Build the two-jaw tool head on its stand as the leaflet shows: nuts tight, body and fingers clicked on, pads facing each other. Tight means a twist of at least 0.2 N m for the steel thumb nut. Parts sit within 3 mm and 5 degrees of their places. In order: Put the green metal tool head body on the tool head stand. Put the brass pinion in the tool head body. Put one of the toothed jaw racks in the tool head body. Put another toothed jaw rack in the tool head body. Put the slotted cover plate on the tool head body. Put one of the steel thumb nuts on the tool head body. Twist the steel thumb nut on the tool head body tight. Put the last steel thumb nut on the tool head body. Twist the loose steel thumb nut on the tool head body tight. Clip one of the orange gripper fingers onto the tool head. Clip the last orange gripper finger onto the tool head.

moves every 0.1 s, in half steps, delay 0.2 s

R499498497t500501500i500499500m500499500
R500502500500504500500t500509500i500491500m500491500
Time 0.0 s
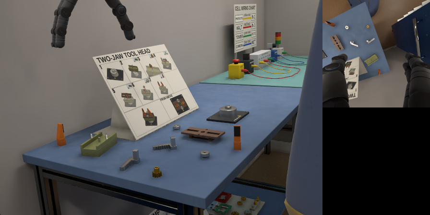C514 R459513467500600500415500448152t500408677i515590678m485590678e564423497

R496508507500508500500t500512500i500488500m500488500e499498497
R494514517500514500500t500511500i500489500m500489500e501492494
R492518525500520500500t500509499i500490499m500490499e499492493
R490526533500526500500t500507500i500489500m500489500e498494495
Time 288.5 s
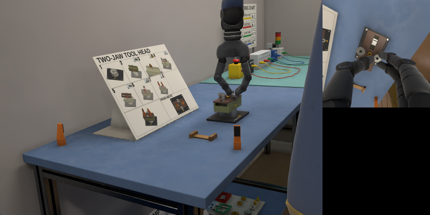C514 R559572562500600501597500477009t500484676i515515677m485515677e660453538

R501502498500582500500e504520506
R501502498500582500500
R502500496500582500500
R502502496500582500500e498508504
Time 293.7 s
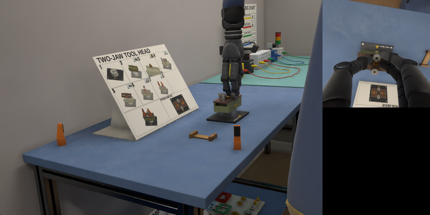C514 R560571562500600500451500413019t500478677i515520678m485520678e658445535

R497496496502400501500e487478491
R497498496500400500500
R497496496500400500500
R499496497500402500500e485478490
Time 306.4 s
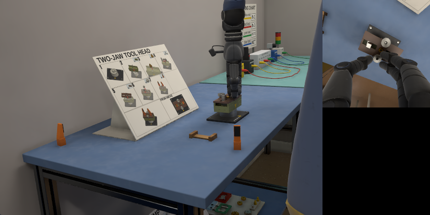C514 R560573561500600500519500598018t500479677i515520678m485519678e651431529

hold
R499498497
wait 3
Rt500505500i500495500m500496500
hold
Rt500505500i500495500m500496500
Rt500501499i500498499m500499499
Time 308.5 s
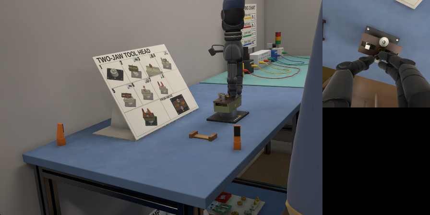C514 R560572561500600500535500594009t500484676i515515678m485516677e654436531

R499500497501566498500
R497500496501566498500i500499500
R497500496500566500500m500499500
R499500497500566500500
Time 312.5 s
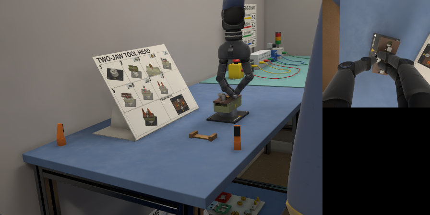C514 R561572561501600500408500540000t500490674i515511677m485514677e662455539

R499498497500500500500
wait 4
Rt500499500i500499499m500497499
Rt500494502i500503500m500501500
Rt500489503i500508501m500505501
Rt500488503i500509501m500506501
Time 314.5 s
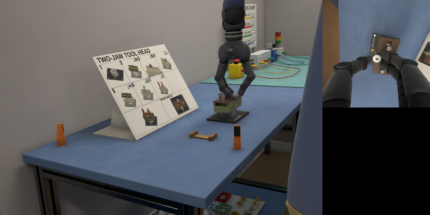C514 R561572561500600500410500543020t500478677i515520678m485521678e662455539

R504502497504500509500
R500502496506500510500
R500502496505500512500
R499502497
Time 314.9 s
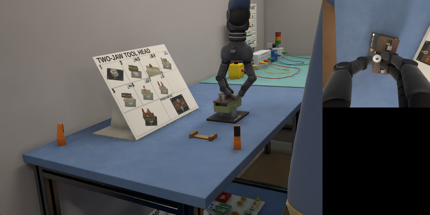C514 R561573562495600503410494543020t500478677i515520678m485521678e667457538

hold
R499498497502500501500
hold
hold
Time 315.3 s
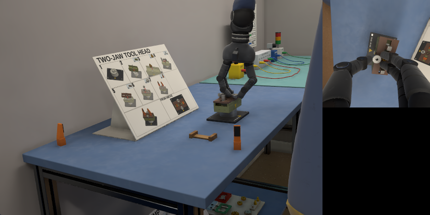C514 R561574562490599505410489542020t500478677i515520678m485521678e672459538

hold
R499498497
R499500497
R499500497
R499500497
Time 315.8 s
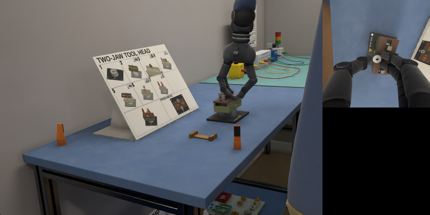C514 R561574562490599506410488542020t500478677i515520678m485521678e673459538

hold
R499500497
hold
R499500497
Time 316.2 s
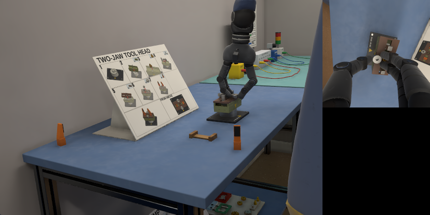C514 R561575562490599506410488542020t500478677i515521678m485521678e673460538

R499498497
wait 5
Rt500505500i500496500m500495500
hold
Rt500501500i500495500m500495500
Rt500499499i500501500m500494500
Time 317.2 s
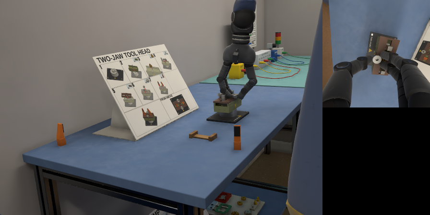C514 R561575562490599506410488542018t500479677i515520678m485520678e673460538

R499498497t500503499i500499500m500499500
Rt500513495i500492497m500493497
Rt500522491i500485494m500487494
Rt500526488i500481492m500482492
Rt500524489
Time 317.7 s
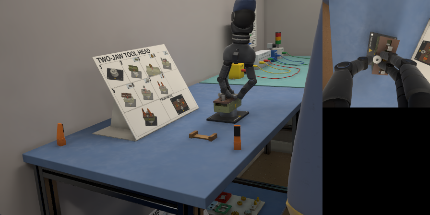C514 R561575562490599506410488542015t500480677i515519678m485516678e673460538

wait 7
R497496496500504500500
R497496496500508500500
R499496497500510500500
R499496497500512500500
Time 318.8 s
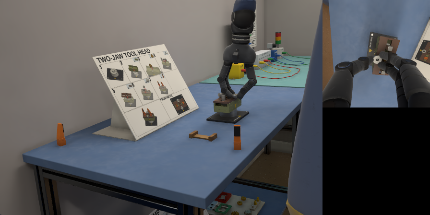C514 R561575562490599506411488544012t500482676i515517677m485515677e673460538

R499496497500512500500
R497496496500510500500
hold
R499496497500504500500
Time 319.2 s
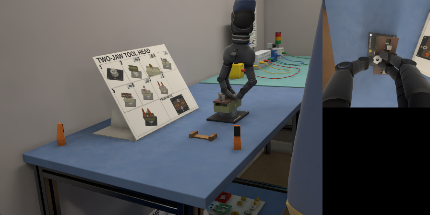C514 R561575562490599506415488551011t500482676i515517677m485515677e672460538

hold
hold
R500498496502506501500
R500498496502510501500
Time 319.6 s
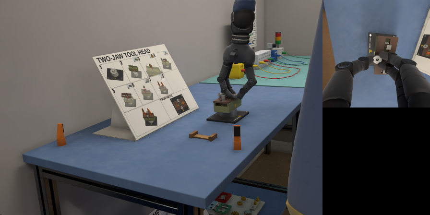C514 R561575562491599506416489553011t500482676i515517677m485515677e672461538

R500498496500512500500
R499498497500512500500
R499498497500512500500
R500498496500512500500
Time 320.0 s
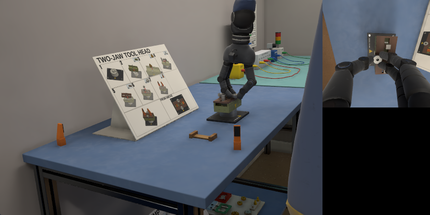C514 R561575561491599508420488558011t500482676i515517677m485515678e672461538

hold
hold
R499498497500506500500
R499498497500512500500
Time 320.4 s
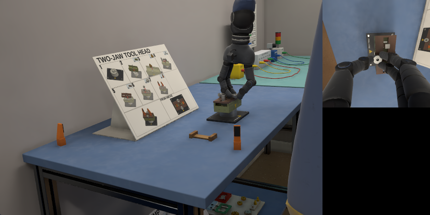C514 R561575561491599508423488563011t500482676i515517677m485515678e672461539

R499498497500514500500
R499498497500512500500
R499498497500512500500e497500501
R499498497500512500500
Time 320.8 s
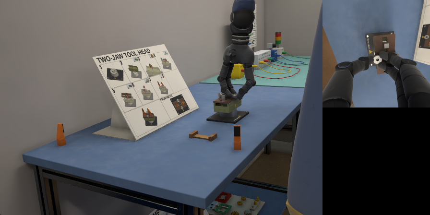C514 R561575561492599509427488568011t500482676i515517677m485515678e672461539

R499498497500508500500
hold
hold
hold
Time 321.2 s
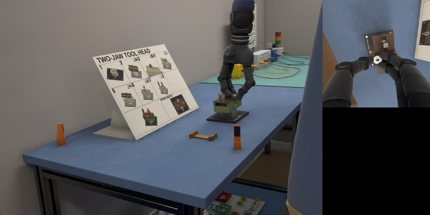C514 R561575561492599509431488571011t500482676i515517677m485515677e671461539

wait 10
Rt500522490m500482492
hold
hold
hold
hold
Rt500514494i500488495m500488495
Rt500503499i500497499m500497499
Rt500499500i500501500m500501500
Rt500498500i500502500m500502500
Rt500498500i500503500m500502500
R501498498500502500500
hold
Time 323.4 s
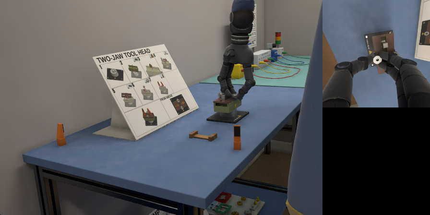C514 R561575561492599509431488572014t500480676i515518677m485517678e671461539

Ri500503501
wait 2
R501496498i500503501
R501492498i500504501m500500499
R501488498
R501482498m500499499
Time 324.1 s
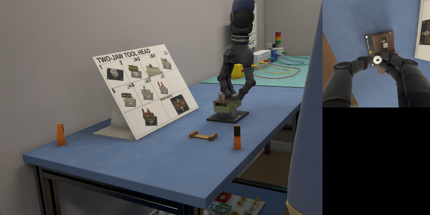C514 R561575561492599509432488572018t500479676i515519677m485519678e671461539

R499480497i500501500
R497478496i500499500m500502501
R497480496t500499500
hold
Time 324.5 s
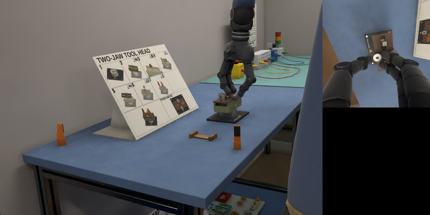C514 R562572561492599509432488572019t500479676i515522678m485518677e672460538

hold
Rm500501500
hold
R497494496t500495500i500504500m500505500
R495484493497496496500m500505500
R493474487494490495500
